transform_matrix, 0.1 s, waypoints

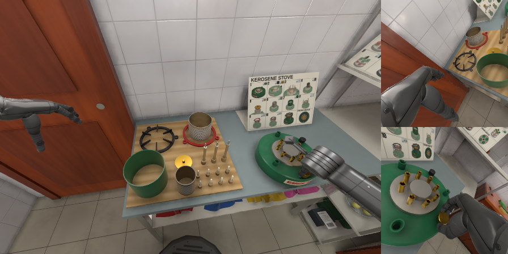R 396 -423 91, 4 -6 -100, 54 -84 7, 26, tips 16 27 124, 24 67 125, 6 67 125, -10 43 56, -22 42 51. L 332 416 313, 1 0 -100, -97 26 -1, 96, tips 15 12 123, 21 -106 124, 4 -106 125, -13 -107 122, -28 -104 102. Base. Head 5 45. Camera 71 7 633, 70 6 -71, 9 -100 0
right matrix: 0.844 0.535 0.041 0.396 0.537 -0.842 -0.056 -0.423 0.005 0.069 -0.998 0.091; gripper: 0.026; thumb: 0.016 0.027 0.124; index: 0.024 0.067 0.125; middle: 0.006 0.067 0.125; ring: -0.010 0.043 0.056; little: -0.022 0.042 0.051
left matrix: -0.257 -0.966 0.006 0.332 -0.966 0.257 0.001 0.416 -0.002 -0.005 -1.000 0.313; gripper: 0.096; thumb: 0.015 0.012 0.123; index: 0.021 -0.106 0.124; middle: 0.004 -0.106 0.125; ring: -0.013 -0.107 0.122; little: -0.028 -0.104 0.102
base: 0.000 0.000 0.000
head: 0.087 0.787

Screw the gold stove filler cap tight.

right matrix: 0.815 0.578 0.044 0.395 0.580 -0.813 -0.054 -0.423 0.005 0.069 -0.998 0.091; gripper: 0.012; index: 0.024 0.066 0.125; middle: 0.005 0.066 0.125; ring: -0.011 0.042 0.056
left matrix: -0.249 -0.968 -0.002 0.333 -0.968 0.249 -0.001 0.416 0.001 0.002 -1.000 0.313
base: 0.000 0.001 0.000
head: 0.091 0.783
